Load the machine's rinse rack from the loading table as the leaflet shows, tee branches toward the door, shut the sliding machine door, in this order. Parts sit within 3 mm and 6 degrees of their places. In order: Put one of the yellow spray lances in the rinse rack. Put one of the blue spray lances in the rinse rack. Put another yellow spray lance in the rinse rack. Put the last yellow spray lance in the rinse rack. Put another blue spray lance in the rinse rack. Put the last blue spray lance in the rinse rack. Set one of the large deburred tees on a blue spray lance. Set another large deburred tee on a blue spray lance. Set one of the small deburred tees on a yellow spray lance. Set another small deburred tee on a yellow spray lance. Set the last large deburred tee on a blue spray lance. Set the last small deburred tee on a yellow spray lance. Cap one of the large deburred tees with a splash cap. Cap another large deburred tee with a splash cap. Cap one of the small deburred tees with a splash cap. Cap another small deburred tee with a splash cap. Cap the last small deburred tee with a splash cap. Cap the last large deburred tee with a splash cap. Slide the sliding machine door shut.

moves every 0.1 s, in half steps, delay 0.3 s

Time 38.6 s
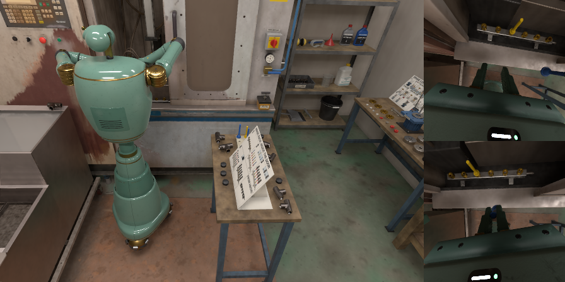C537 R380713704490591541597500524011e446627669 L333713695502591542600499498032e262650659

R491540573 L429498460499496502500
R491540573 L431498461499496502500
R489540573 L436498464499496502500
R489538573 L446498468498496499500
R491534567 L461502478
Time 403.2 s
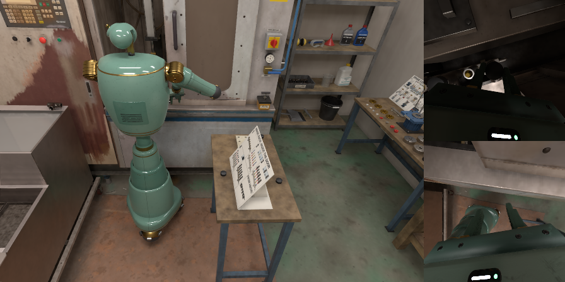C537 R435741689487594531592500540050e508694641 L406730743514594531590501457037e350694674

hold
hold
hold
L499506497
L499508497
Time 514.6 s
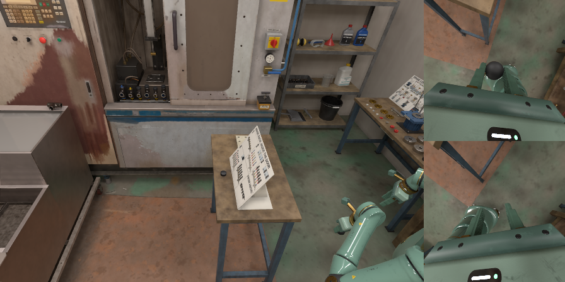C537 R713739453473594521561499579046e799695446 L644738410495594533599500515037e604710339

B501503499
B501506498
B501509498
B502513497
B503516496
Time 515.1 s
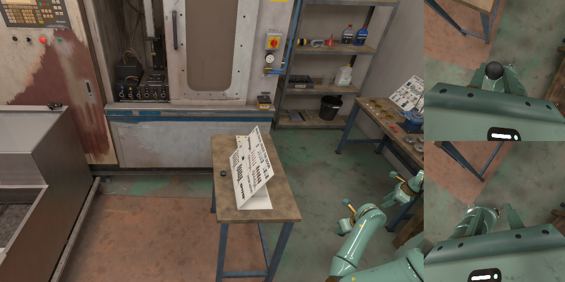C537 R713739451473594521562500579046e799695442 L643738409495594533599500514037e603710337

B503518495
B503521494
B504525493
B504528493
B504530492
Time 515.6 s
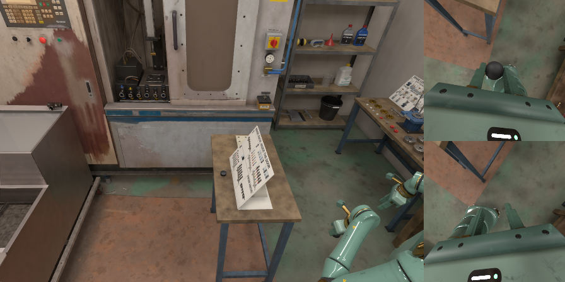C537 R706739448474594522563500578046e793695439 L636738407496594533599500513037e596710336

B505533491
B506536490
B506539490
B506541489
B507544489
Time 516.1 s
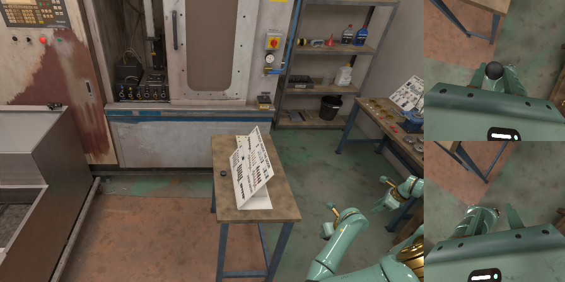C537 R696739443474594523565500576046e782695431 L625737404497594533599500510037e581710334

B507546488
B507547487
B507549486
B508552486
B508554486
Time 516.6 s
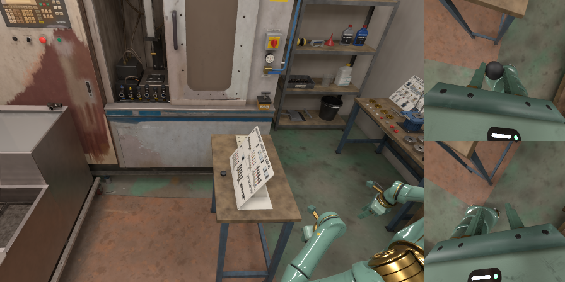C537 R677739435475594524568500574046e760696421 L605737399498594534600500506037e557709329

B509556485
B510557484
B510558483
B510559483
B511561482
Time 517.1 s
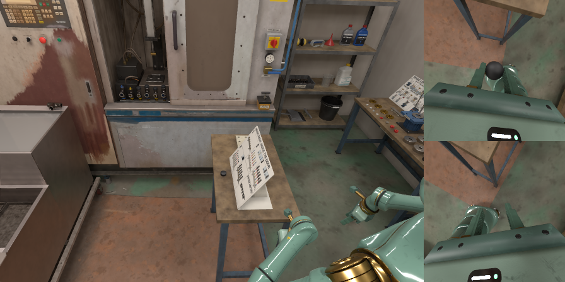C537 R652739426476594525572499570046e737696408 L578737394500594534600500501037e530709327

B511562482
B510563483
B510566485
B510566483
B510565483
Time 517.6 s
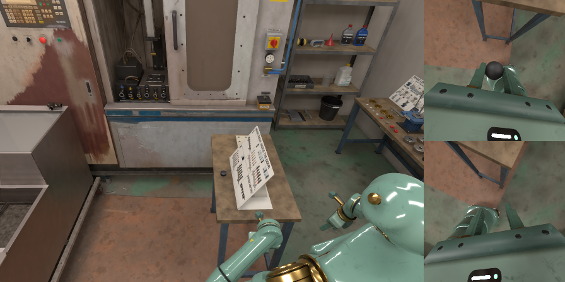C537 R625738417478594527576499565046e713694393 L549737389503594534600499494037e499710329

B509565483
B509566483
B509567483
B510566482
B510566482
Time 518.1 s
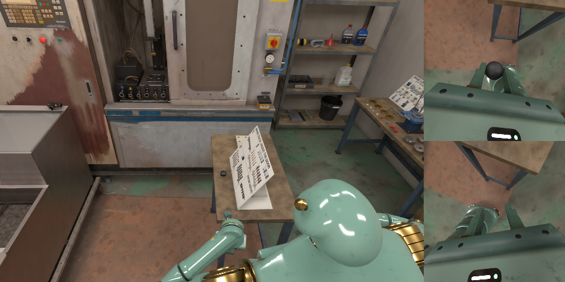C537 R597738411480594528580499560046e683693381 L519737389504594533599500488037e466711333

B510565483
B510565483
B511565482
B511564481
B512562481
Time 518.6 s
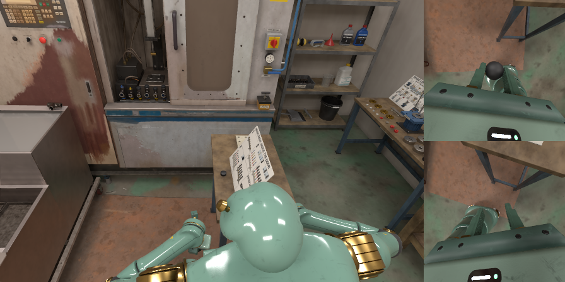C537 R567738406482594529584499554046e651693370 L487737389507594533598500481037e432711337

B512561482
B511560483
L493506508500500500500 B509559484
L494504506 B508558485
B507556487
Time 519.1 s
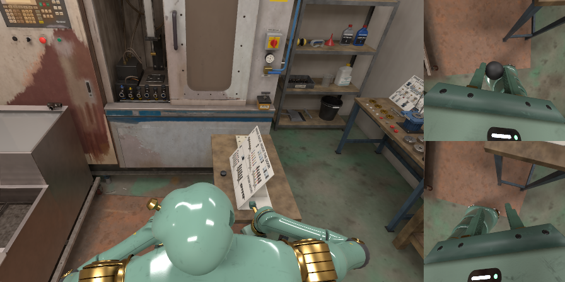C537 R539738403483594530587500549046e618694363 L459737391508594533597500475037e397711342

B507554487
B507552487
B507551487
B507548487
B507546488
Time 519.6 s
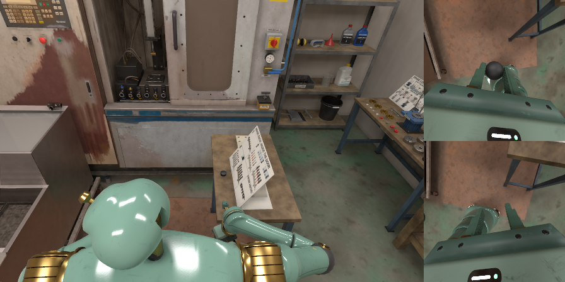C537 R513738402485594531590500544046e588695359 L432737395510594532595500469037e367710349

B506544489
B506542489
B506539489
B506536490
B505534491
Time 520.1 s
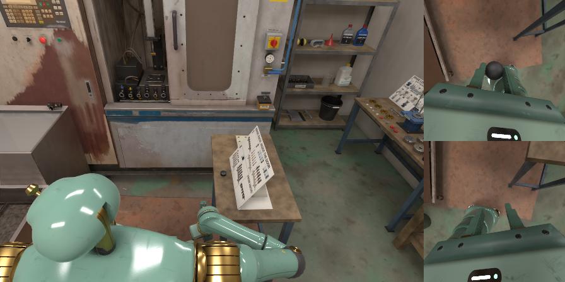C537 R491739403487594532592500540046e564695355 L410737399512594532594500465037e343710356

B504531492
B504528492
B504526493
B503523494
B503519495
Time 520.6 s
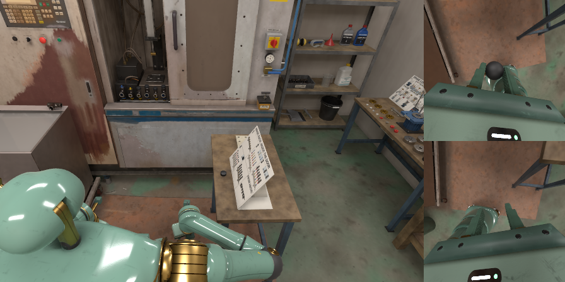C537 R476739404488594532593500536046e546695354 L394737403513594531592500462037e325710363

B503516496
B502514496
B501511497
B501507498
B501504499
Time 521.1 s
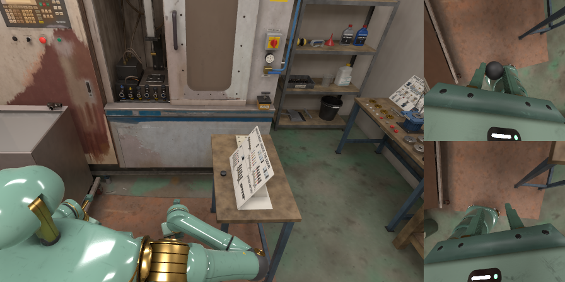C537 R467739404489594532594499535046e536695353 L386737405514594531592500460037e315710367

hold
hold
hold
hold
hold
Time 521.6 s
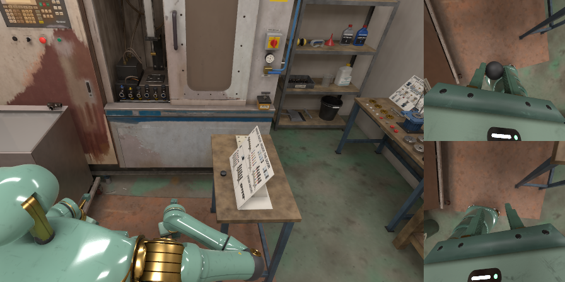C537 R464739405489594532594500534046e532695353 L383737406514594531591500459037e311710368

B501501499
B503501498
B505502497
B507503495
B509503494
B511504493
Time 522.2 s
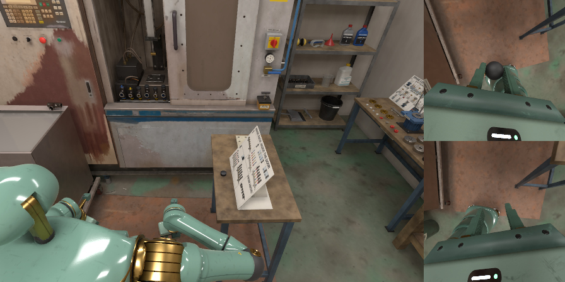C537 R464738405489594533594500534046e532695353 L383737406514594531591500459037e311710369

B513505492
B515505490
B516506489
B518507488
B520507487
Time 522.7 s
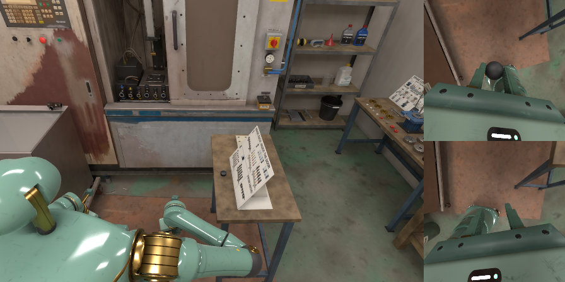C537 R464739409490594533595500531046e531695355 L383737412514594531590500457037e310710377

B521508486
B523509485
B525509484
B526509483
B528510482
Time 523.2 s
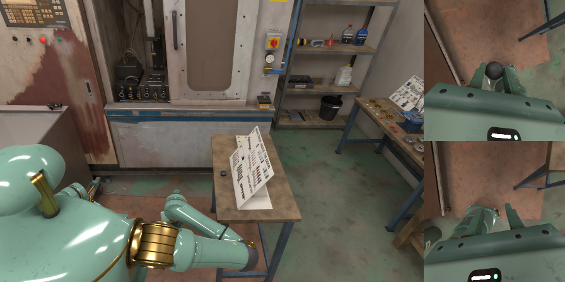C537 R465739418491594533596500526046e529695360 L384737425516594530588500452037e310710391

B529511481
B530511480
B531511479
B532512478
B533512478
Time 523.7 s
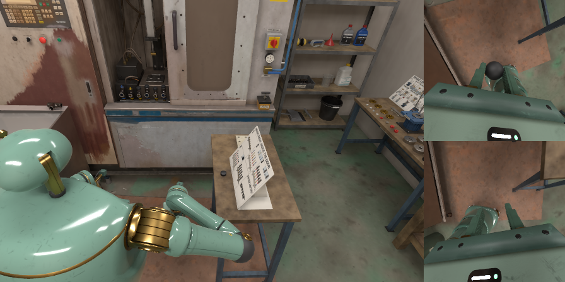C537 R467739429493594534598500520046e527695367 L387737442518594529585500447037e310710413

B535512478
B536513477
B536514476
B538514475
B538513475
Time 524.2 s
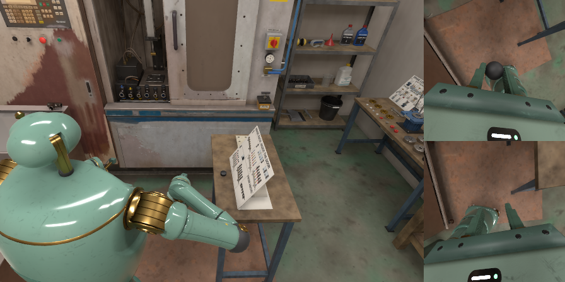C537 R470738442496594534599500512046e524695375 L391737462520594527580500440037e312710438

B537513476
B537514475
B538514475
B539514475
B539514474
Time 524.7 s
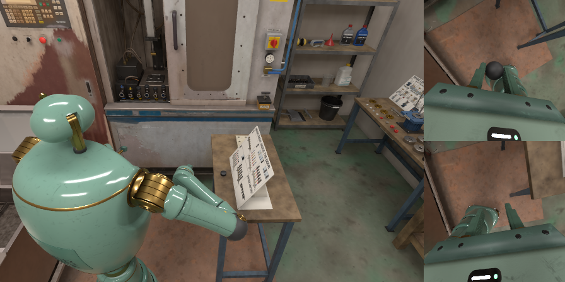C537 R474738455499594535600499504046e523694384 L397736481523594526575500433037e316710467

B539514474
B539514474
B539514475
B539514475
B538513475
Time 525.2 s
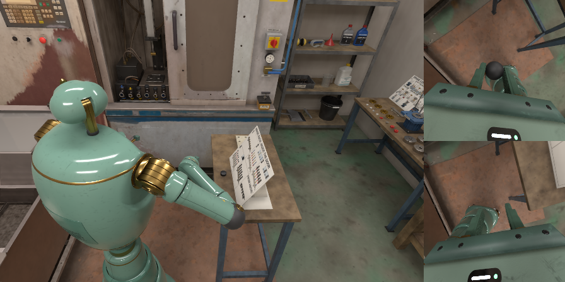C537 R481738472503594534600500493046e522695394 L407737506525594523567500426037e324710496

B537513475
B537513476
B536513476
B535513477
B535513477
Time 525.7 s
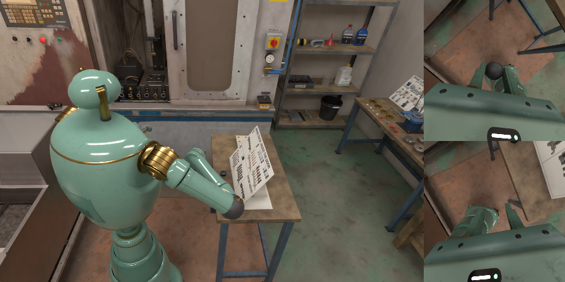C537 R488738485506594534599500484046e522695404 L418737526527594520560500420037e335710525

B534512478
B533512478
B532512479
B531511480
B529511481
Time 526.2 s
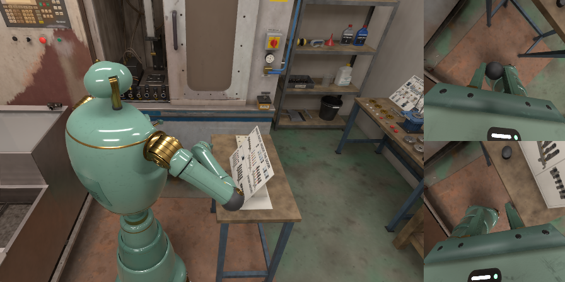C537 R496738498509594533597500475046e523695414 L430737544529594518553500415037e347710550

B528510482
B527510482
B525509483
B523509484
B522508486
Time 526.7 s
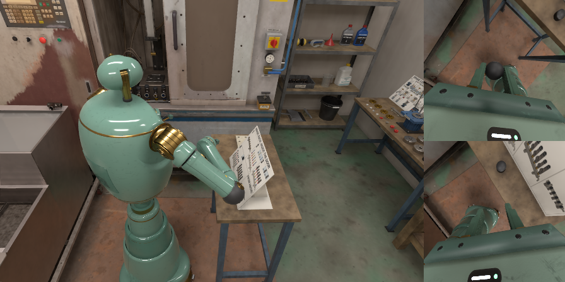C537 R504738507511594532595500468046e524695422 L441737559530594516547500411037e359710571

B521507487
B519507488
B517507489
R498504499 L498504499 B515506490
B513505491
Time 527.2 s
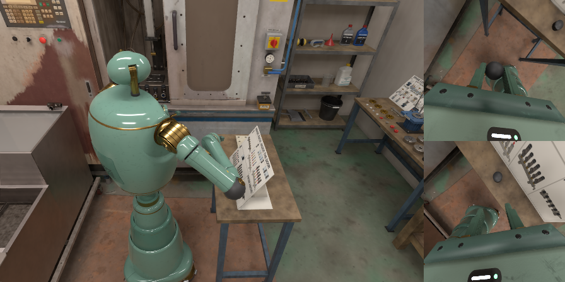C537 R509738513513594532593500463046e526695428 L449737568531594514542500409037e369710586

B511504492
B510503493
B508503495
B506502496
B504502498
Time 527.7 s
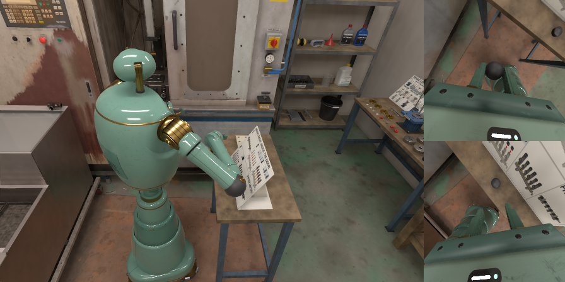C537 R514738518514594531592500460046e527695432 L456737575531594513538500408037e376710596

hold
hold
hold
hold
hold
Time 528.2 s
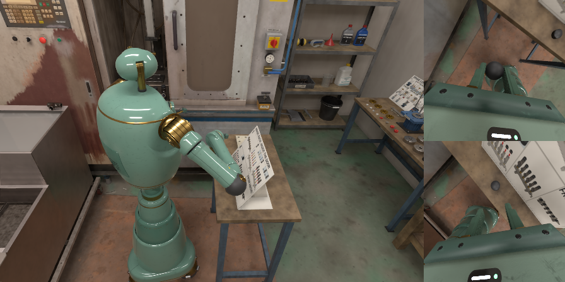C537 R515738519514594531591500459046e527695433 L457737577531594513538500407037e378710599

R501506503500504500504 L500502500
R502512507500508500500
R508524513500514500500
R512536521500522500500
R512544526500528500500
R513546530500530500500
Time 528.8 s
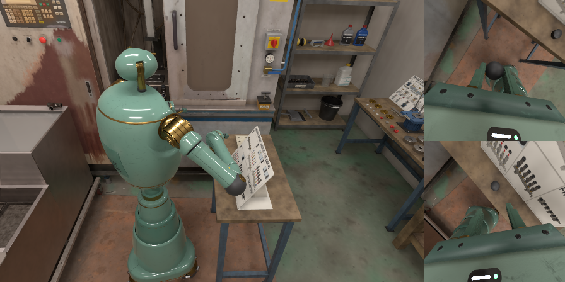C537 R515739520515594531590500456050e527695434 L457736577531594513538500407037e378710599

R513546530501532498500
R515546531501534498500
R515548529500532500500
R516550527500530500500
R515554524501526498500
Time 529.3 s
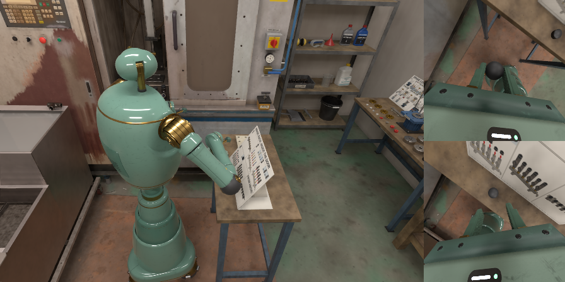C537 R519749527522594526576500435050e523704443 L457736577531594513538500407037e378710599

R514558520501520498500
R514558514502512501500
R512554508502504501500
R509542505
R505528504
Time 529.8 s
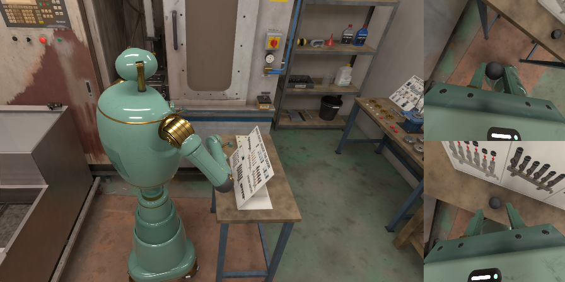C537 R522760533528594519558499419050e517712452 L457736577531594513538500407037e379710599

R501516503
hold
hold
hold
R501506498
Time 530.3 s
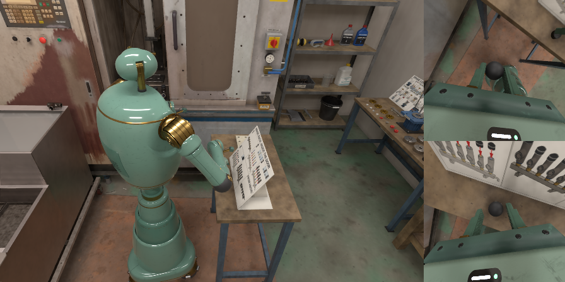C537 R525770536529594519556500417050e515713454 L457736577531594513538500407037e378710599

R501508498
R501510498
R501514498
R499516497
R498518499
R500518500
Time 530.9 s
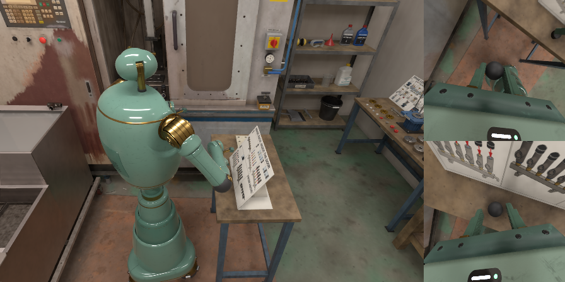C537 R525771535529594519556500417050e515713453 L457736577531594513538500407037e378710599

R503518499
R501516498
R500516500
R500516500
R500518500
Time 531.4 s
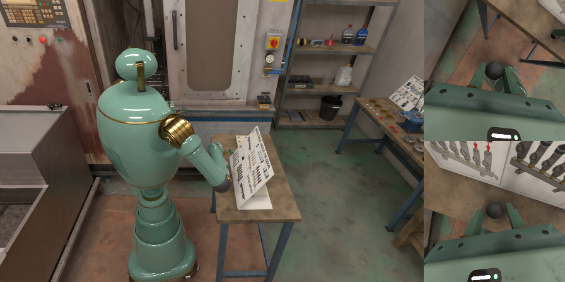C537 R525774535529594519556500417050e514714453 L457736577531594513538500407037e378710599

R498518499
R498518499
R498514499
R499510502
R500508500
